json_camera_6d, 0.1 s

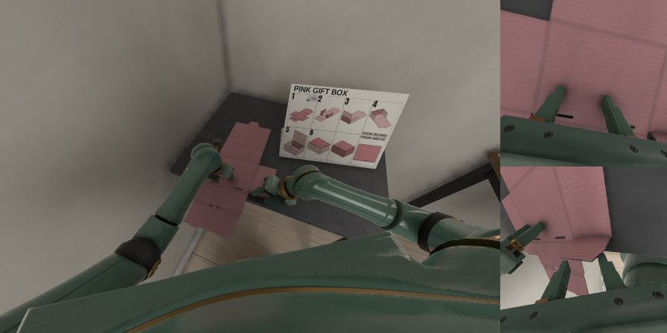R 40 107 598, -54 31 78, 78 53 33, 45. L -111 35 696, 10 29 95, 94 27 -18, 60. Base. Camera 1461, 0 -57 -82
{"right": {"position": [0.040, 0.107, 0.598], "rotation": [0.313, -0.785, 0.535, 0.778, 0.535, 0.329], "gripper": 0.045}, "left": {"position": [-0.111, 0.035, 0.696], "rotation": [0.312, -0.918, 0.246, 0.945, 0.273, -0.183], "gripper": 0.060}, "base": [0.000, 0.000, 0.000]}

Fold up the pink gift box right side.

{"right": {"position": [0.049, 0.114, 0.605], "rotation": [0.313, -0.785, 0.535, 0.779, 0.535, 0.329], "gripper": 0.045}, "left": {"position": [-0.110, 0.041, 0.700], "rotation": [0.319, -0.913, 0.256, 0.943, 0.278, -0.184], "gripper": 0.060}, "base": [0.000, 0.000, 0.000]}
